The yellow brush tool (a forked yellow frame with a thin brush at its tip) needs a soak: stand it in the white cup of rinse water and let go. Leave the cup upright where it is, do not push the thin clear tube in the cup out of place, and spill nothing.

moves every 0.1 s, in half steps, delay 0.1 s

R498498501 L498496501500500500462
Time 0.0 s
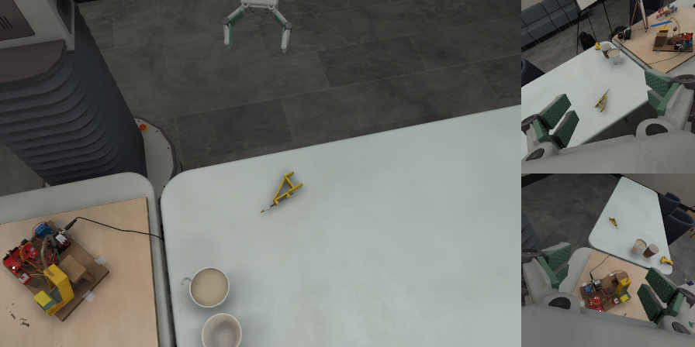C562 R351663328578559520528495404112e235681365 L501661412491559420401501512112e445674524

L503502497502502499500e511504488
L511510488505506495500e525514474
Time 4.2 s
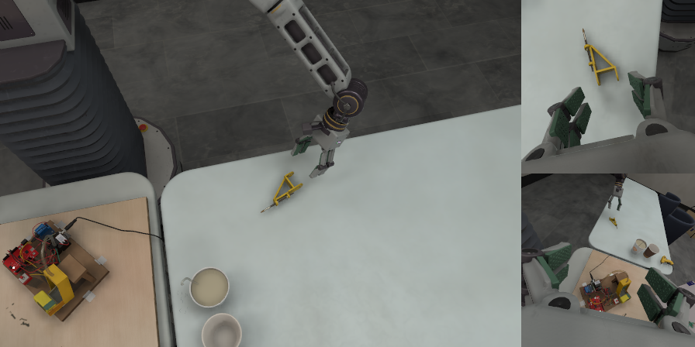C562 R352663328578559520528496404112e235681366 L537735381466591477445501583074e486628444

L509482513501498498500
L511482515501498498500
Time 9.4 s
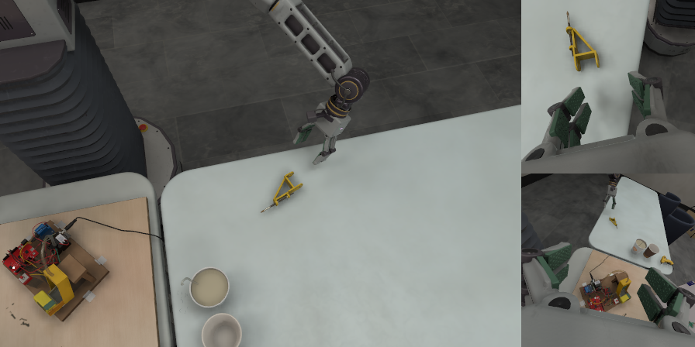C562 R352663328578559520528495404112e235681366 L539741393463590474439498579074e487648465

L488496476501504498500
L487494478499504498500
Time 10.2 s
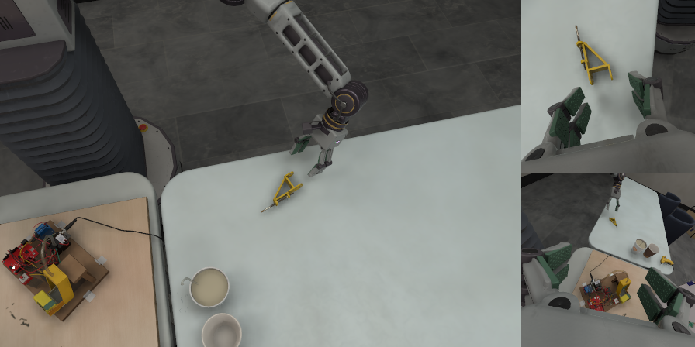C562 R352663328578559520528496404112e235681366 L536740383463590477445499583074e487649459

L493492486499502498500
L493492488
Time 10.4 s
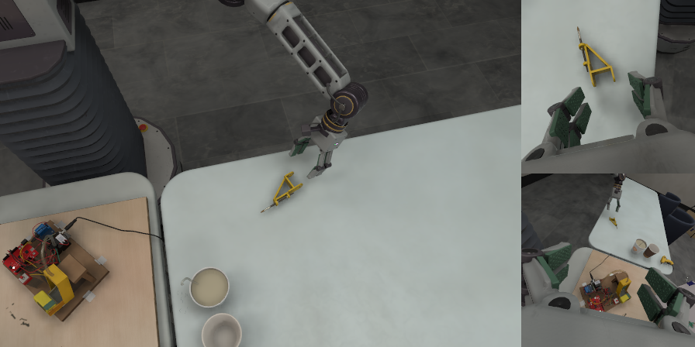C562 R352663328578559520528496404112e235681366 L535739382464590477445499584074e487649459

L494492490501504498500
L494492490
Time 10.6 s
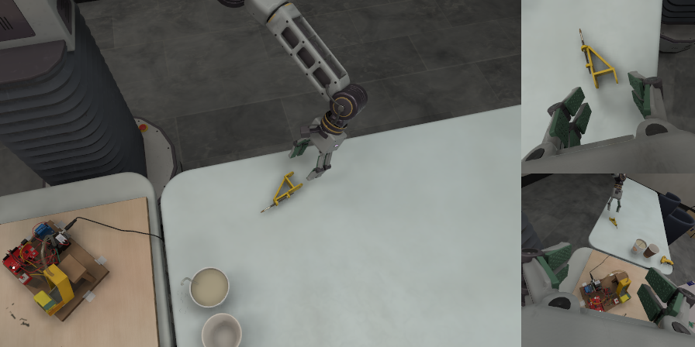C562 R352663328578559520528495404112e235681366 L535739380464590477446500584074e487649458

L496492493
L495494495e499500487
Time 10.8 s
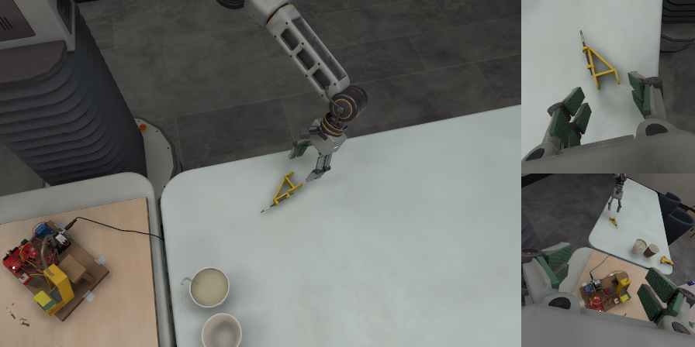C562 R352663328578559520528496404112e235681366 L535738379464591478447500585074e487650457

L497494497e499498487
L497494495498502499500
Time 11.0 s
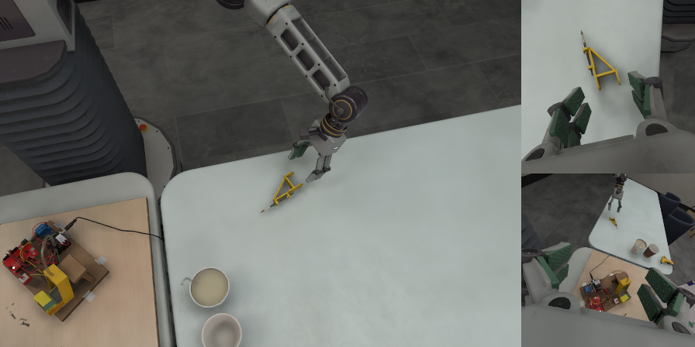C562 R352663328578559520528496404112e235681366 L534738378464591478447500585074e487649457

hold
hold
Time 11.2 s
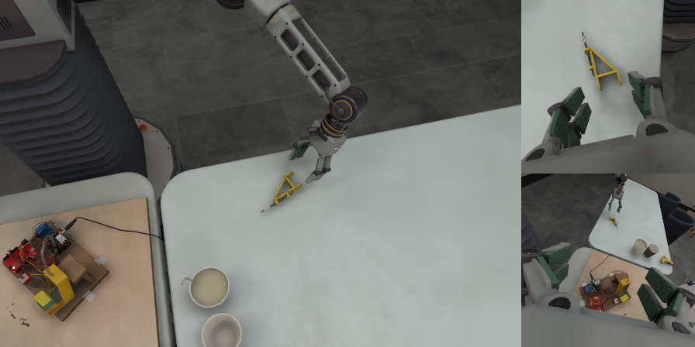C562 R352663328578559520528495404112e235681366 L534738378464590478448500585074e487649456

hold
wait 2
L495494503
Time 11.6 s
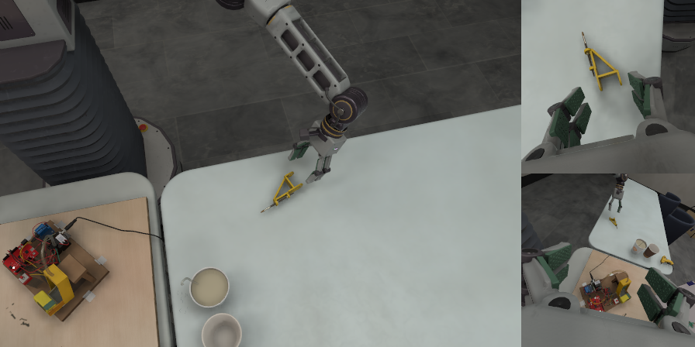C562 R352663328578559520528496404112e235681366 L534738378464590478448500585074e487649456

L495490503
hold
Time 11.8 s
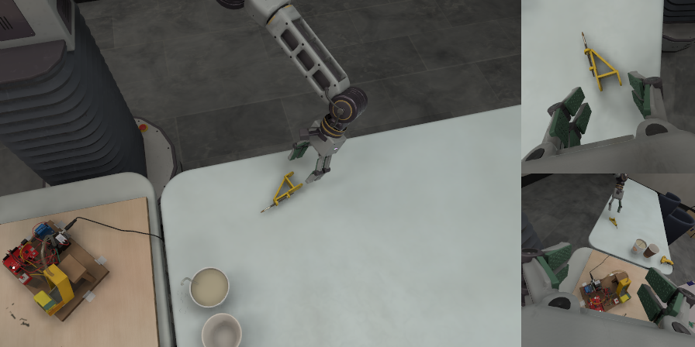C562 R352663328578559520528496404112e235681366 L534738378464591478448500585074e487649456

hold
L497496503
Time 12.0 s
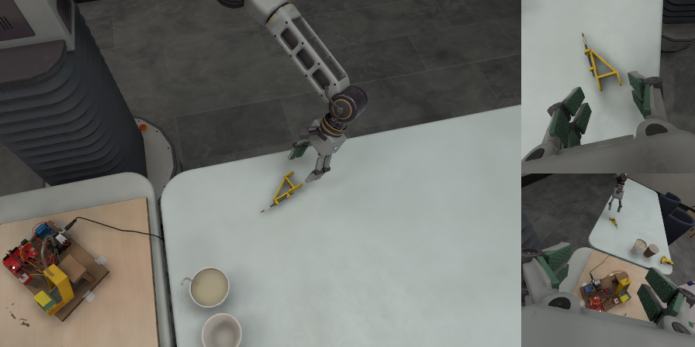C562 R352663328578559520528496404112e235681366 L534737378464590478448500585074e487648457

hold
L496500501
L488516497
L482534491
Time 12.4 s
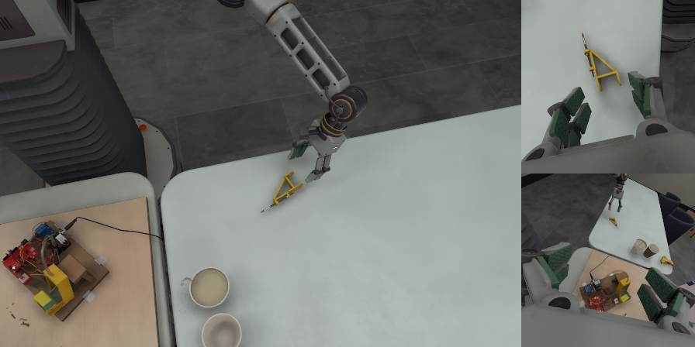C562 R352663328578559520528496404112e235681366 L534738378464590478448500585074e487648457

L474550487
L474552487501498498500
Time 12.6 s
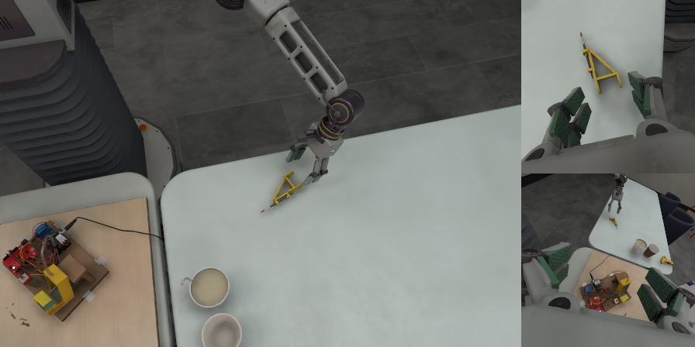C562 R351663328578559520528495404112e235681366 L532742377464590478448500585074e486650456

L478542490
L486524496
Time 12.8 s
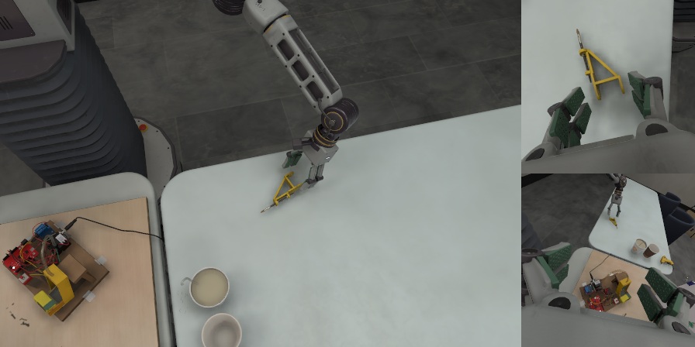C562 R352663328578559520528496404112e235681366 L530748376464591478447500585074e486652454

L494508500500500500500
hold
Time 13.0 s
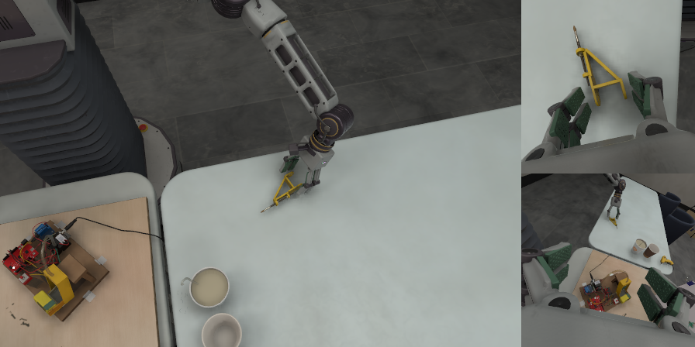C562 R352663328578559520528496404112e235681366 L528751375464591478447500585074e486654453

hold
L498494501500500500464
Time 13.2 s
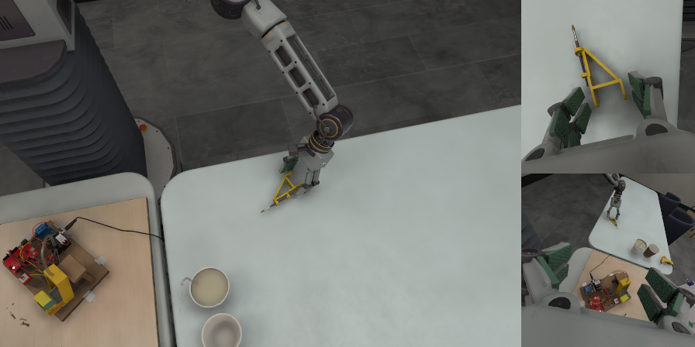C562 R352663328578559520528495404112e235681366 L528752375464591478447500585074e486654453

hold
L498496501
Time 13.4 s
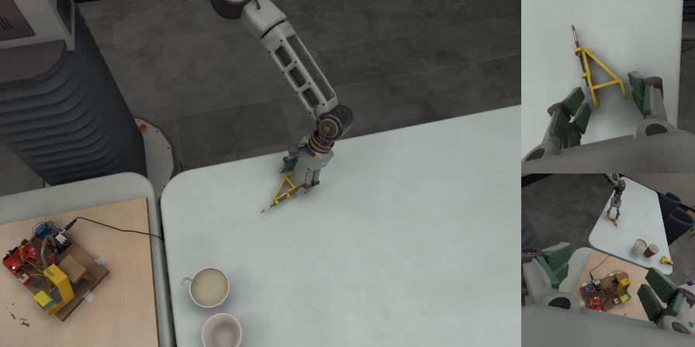C562 R352663328578559520528495404112e235681366 L528751375464591478447500585074e486654453

hold
hold
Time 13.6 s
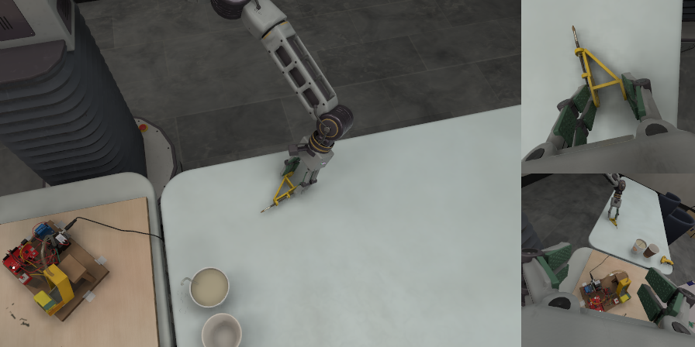C562 R352663328578559520528496404112e235681366 L528751375464591478447500585049e486654453

hold
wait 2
L491480494502502494500
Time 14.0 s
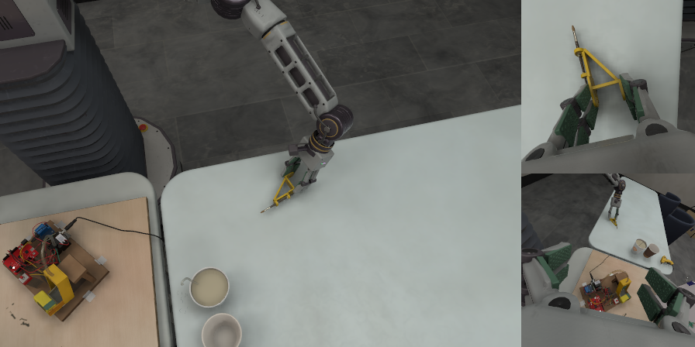C562 R351663328578559520528496404112e235681366 L528751375464591478447500585049e486654453

L486460484502504486500
L479440470502508478500
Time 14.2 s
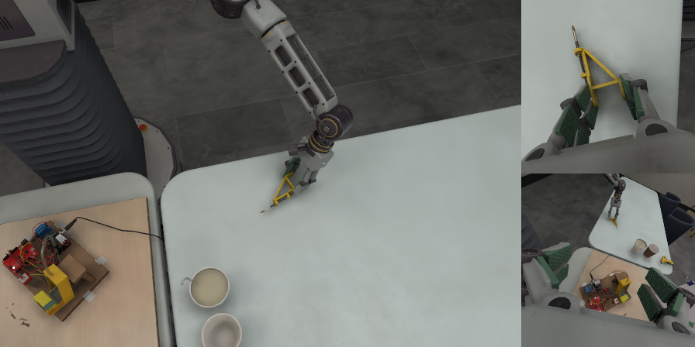C562 R352663328578559520528496404112e235681366 L528750374465591478447500585049e486653454

L473428460501510471500
L464422449502512468500
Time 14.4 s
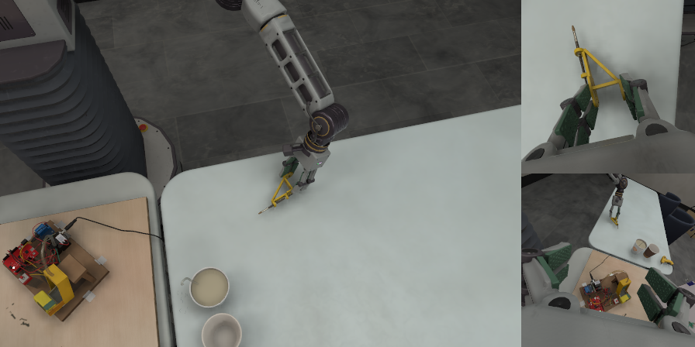C562 R352663328578559520528496404112e235681366 L526745371472594480450504586049e487649457

L459420442505512466500
L457422435507512467500
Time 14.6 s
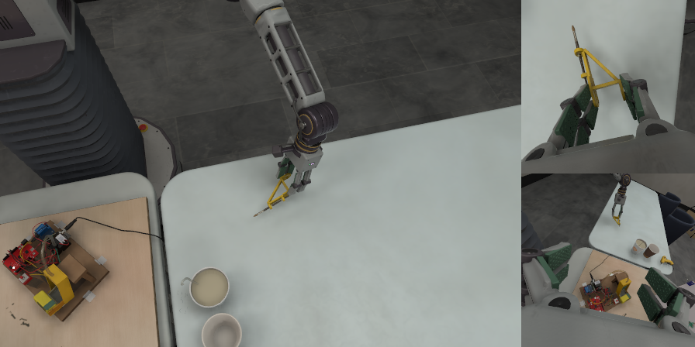C562 R351663328578559520528495404112e235681366 L523737366483597481454509589049e487645460

L456424431506512469500
L453428428506512469500
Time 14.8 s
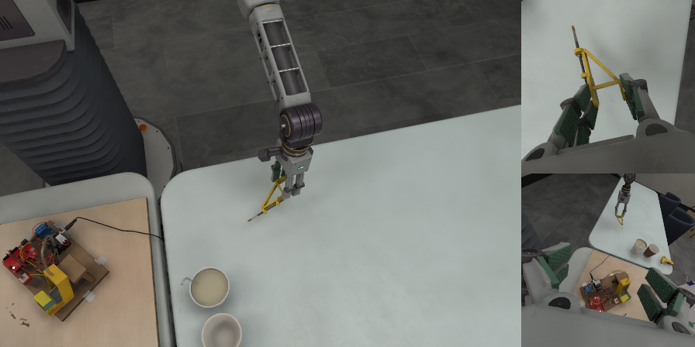C562 R351663328578559520528496404112e235681366 L518729359494599484459512591049e487644459

L451430427508512471500
L449434427509512471500
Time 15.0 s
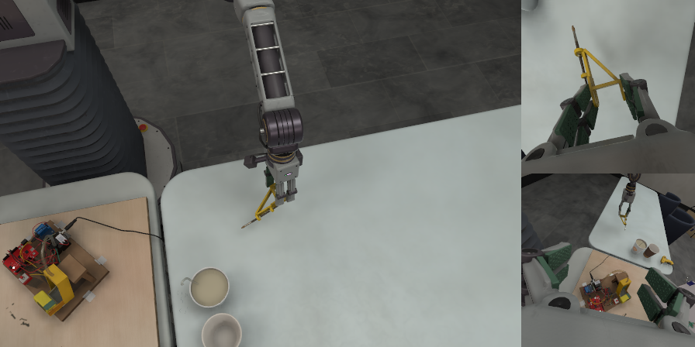C562 R352663328578559521528496404112e235681366 L514722351505599486465515592049e487644456

L447436424510512470500e490508419
L448440422510512470500e485504414
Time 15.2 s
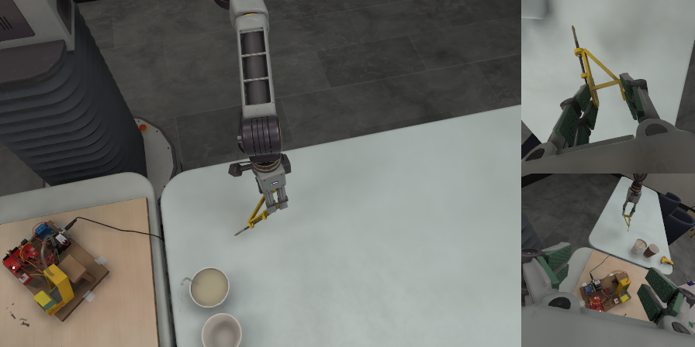C562 R352663328578559520529496404112e235681365 L509715344514598489470515594049e487645450

L446442422510512470500
L444446420512510470500
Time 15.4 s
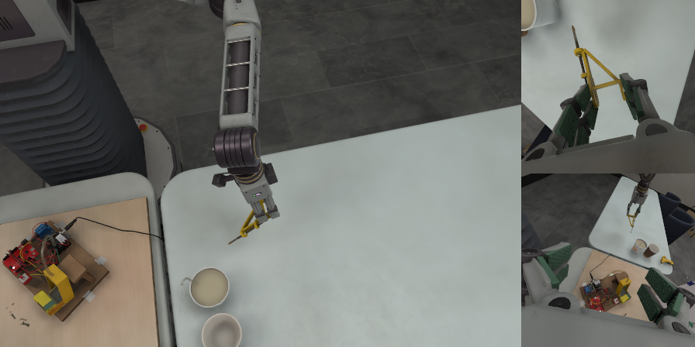C562 R352663328578559520528496404112e235681365 L503709335525596492476514596049e485645441

L445448418512510470500
L443454417514512469500
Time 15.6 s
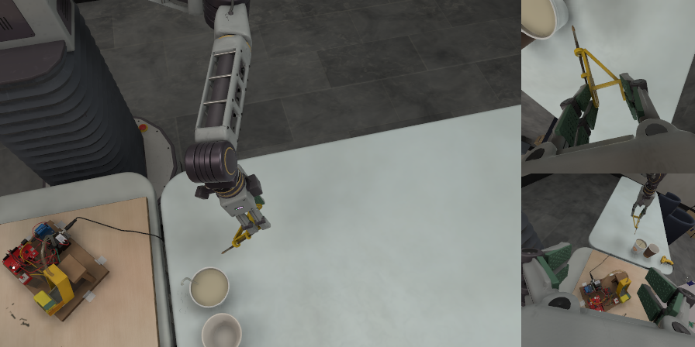C562 R352663328578559520528496404112e235681365 L498703326535594495481513597049e483646431

L443460417515512467500
L442468419517512467500
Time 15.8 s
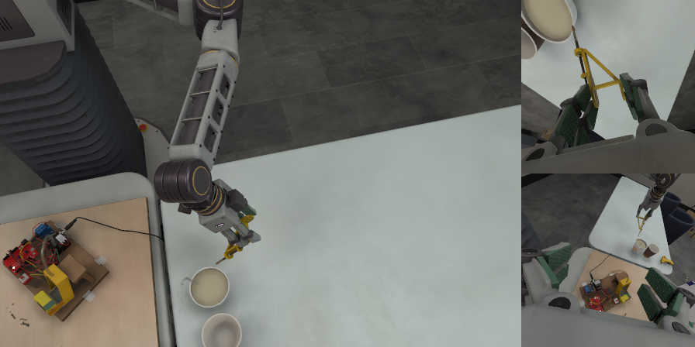C562 R352663328578559520528496404112e235681365 L492698317545589498486509599049e478646420

L446476422517510467500
L456486439513508474500
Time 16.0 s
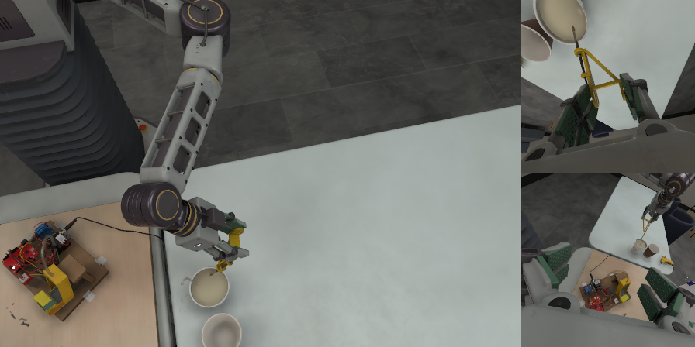C562 R352663328578559520528496404112e235681365 L486695309555583501491505599049e471645408

L471494460509506482500
L488498484504504491500
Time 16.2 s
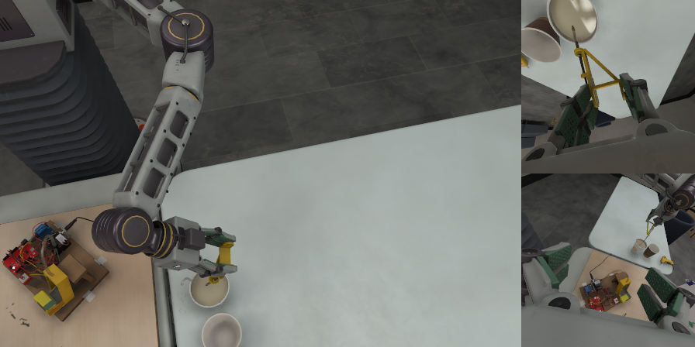C562 R351663328578559520528496404112e235681365 L481693301563577504494500600049e464644399

L495498497501502496500
hold
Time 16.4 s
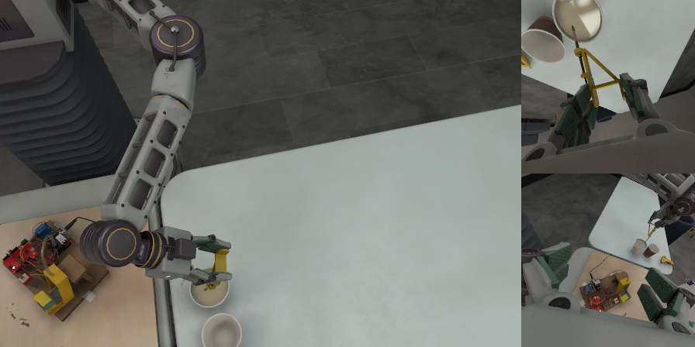C562 R351663328578559520528496404112e235681365 L480693298567574505495498600049e461644396

hold
hold
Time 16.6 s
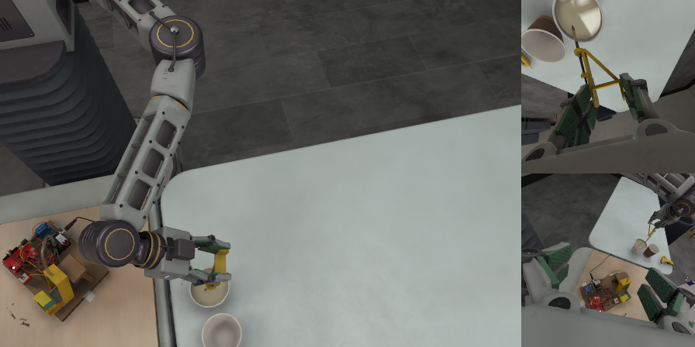C562 R351663328578559520528495404112e235681366 L480693298567574504496498600049e461644395

hold
L499498504
L501500504
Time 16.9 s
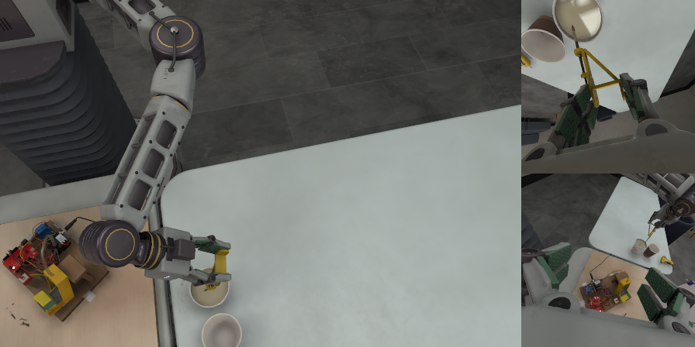C562 R351663328578559520528496404112e235681366 L480693298567574504496498600049e461644395

hold
hold
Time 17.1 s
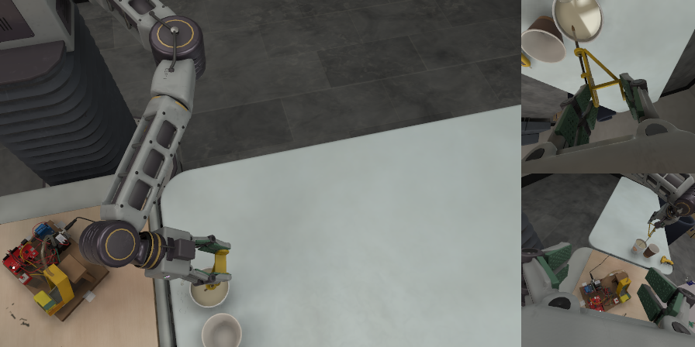C562 R351663328578559520528496404112e235681365 L480694299567574504496498600049e461644396

hold
L496504501501500498500
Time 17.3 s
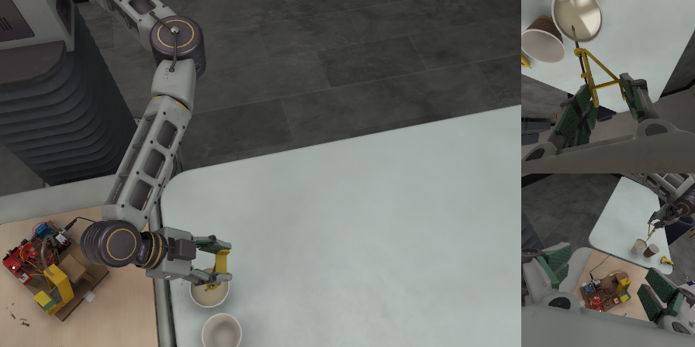C562 R351663328578559520528496404112e235681365 L480694299567574504496498600049e461644396

L494516498503500497500
L487530495504498493500
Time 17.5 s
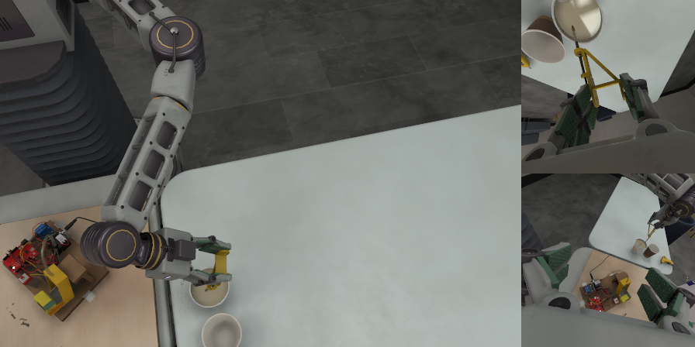C562 R351663328578559520528495404112e235681365 L480695298567574505495498600049e461645395

L482540491504498491500
L485548494
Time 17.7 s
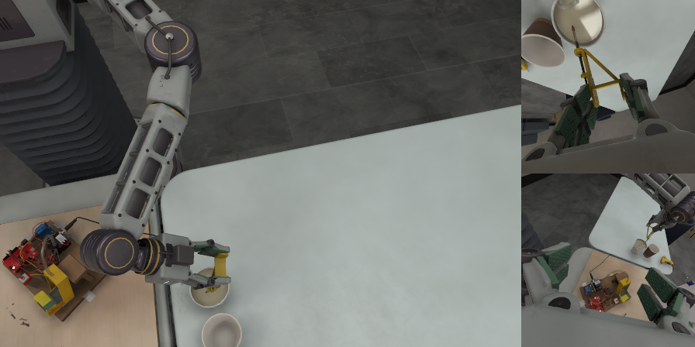C562 R351663328578559520528495404112e235681365 L478699297569572507494496600049e459646393

L496550501498500499500
L502552507497500503500
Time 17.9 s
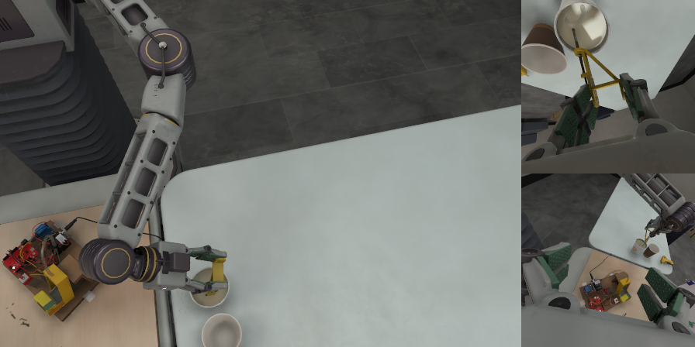C562 R351663328578559520528496404112e235681365 L477705297571570508494495600049e455648391

L502552507497500505500
L499552504
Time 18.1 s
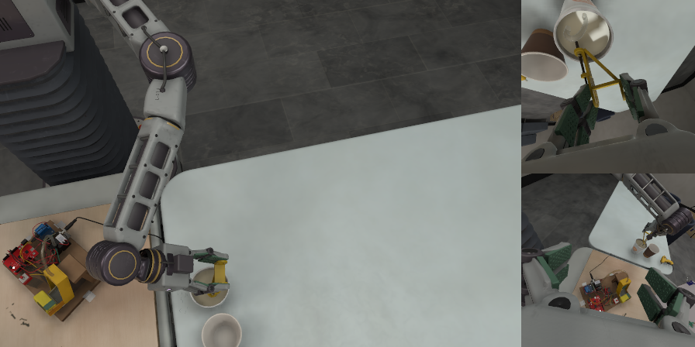C562 R351663328578559520528495404112e235681365 L478710297570572507494496600049e455651392

L498548501497500503500
L496538499
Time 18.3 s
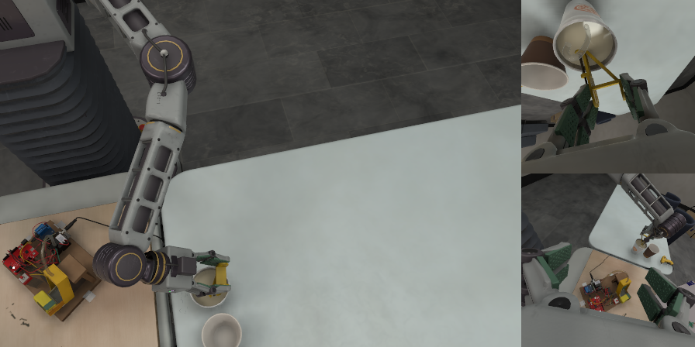C562 R351663328578559520528495404112e235681366 L478716297569572507494497600049e455653392

L498524499
L498512501
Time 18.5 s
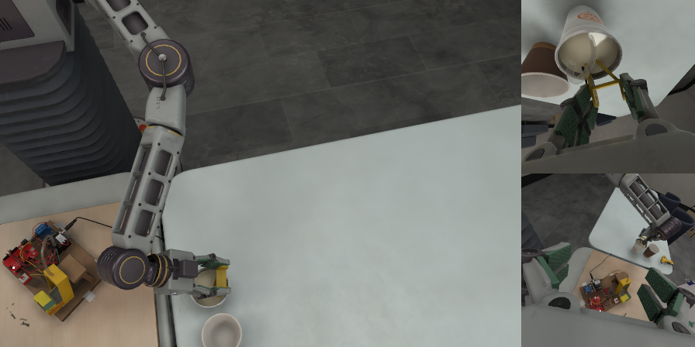C562 R351663328578559520528496404112e235681366 L478720296568573506494497600049e454655391

L497506503499500502500
hold
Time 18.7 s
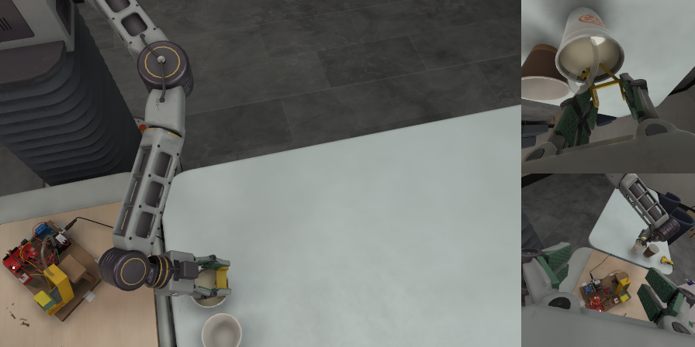C562 R351663328578559520528496404112e235681365 L477722297568573506494497600049e453656391

L499498502
hold
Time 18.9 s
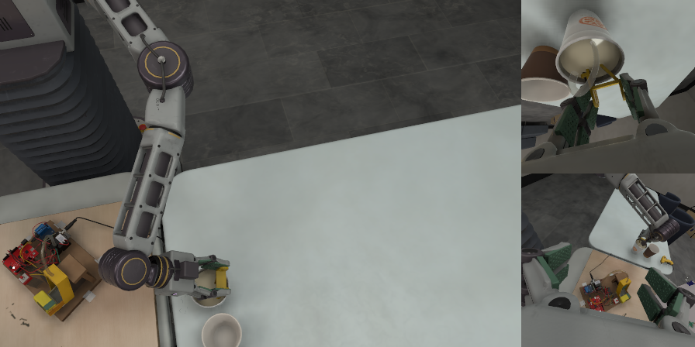C562 R351663328578559520528495404112e235681365 L477722297567574506494497600049e453656391

hold
hold
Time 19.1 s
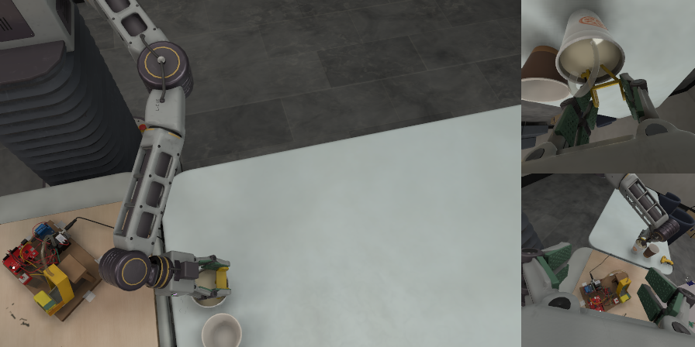C562 R351663328578559520528495404112e235681365 L477722297567574506494497600049e453656391

hold
hold
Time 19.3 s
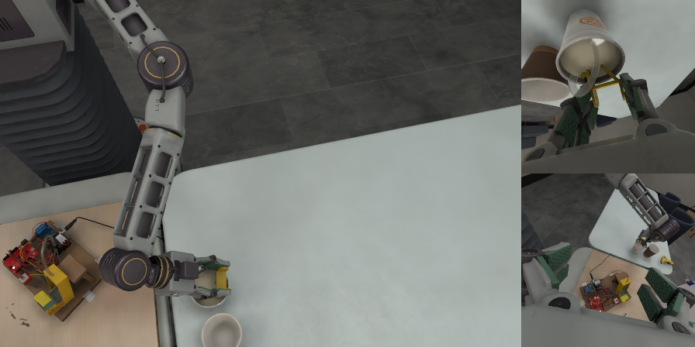C562 R351663328578559520528496404112e235681365 L477722296567574506494497600049e453656391

L499494502
hold
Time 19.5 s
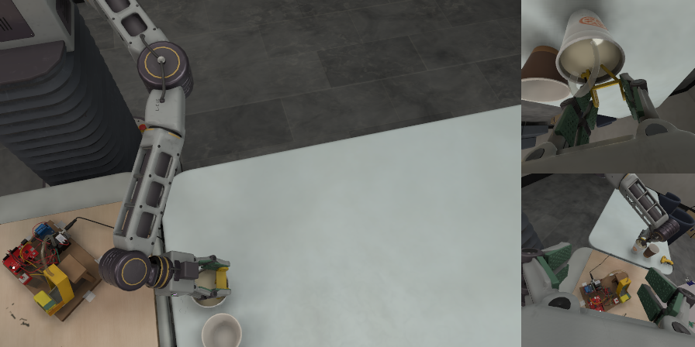C562 R351663328578559520528496404112e235681365 L477722296567574506494497600049e453656391

hold
hold
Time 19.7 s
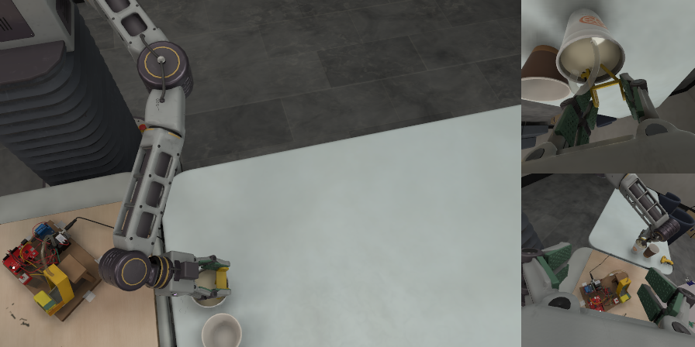C562 R351663328578559520528496404112e235681365 L477722296567574506494497600049e453656391

L499498504498502499514
L497496503498502499511
L491488504
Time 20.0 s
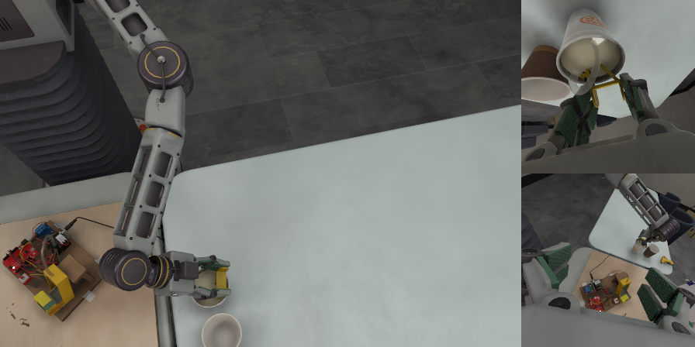C562 R351663328578559520528496404112e235681365 L477722296567574505494498600050e453656391

L483474502
L471452501
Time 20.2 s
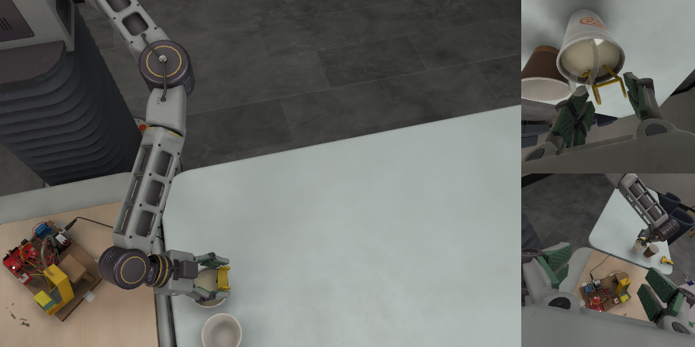C562 R351663328578559520528496404112e235681365 L477721296568574505495498600060e454655391

L461434500
L454422501
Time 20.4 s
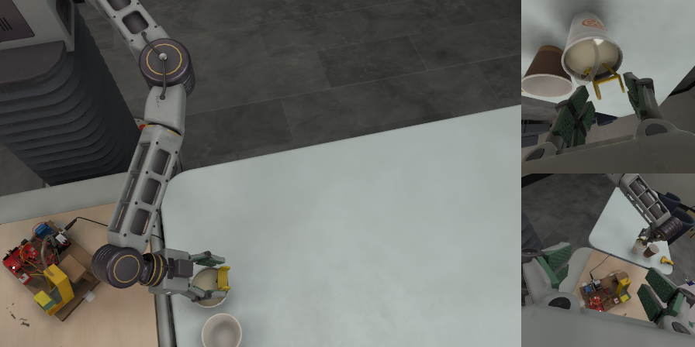C562 R351663328578559520528496404112e235681365 L474717296568574505495498600060e454654391

L456420503
L458420504
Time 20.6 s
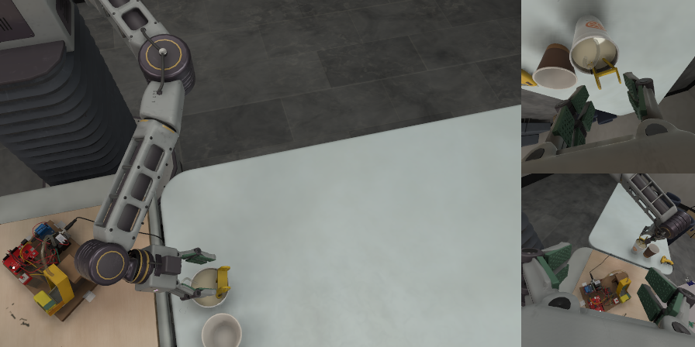C562 R351663328578559520528496404112e235681365 L469710296568574505495498600060e455651391

L461424506
L469442507
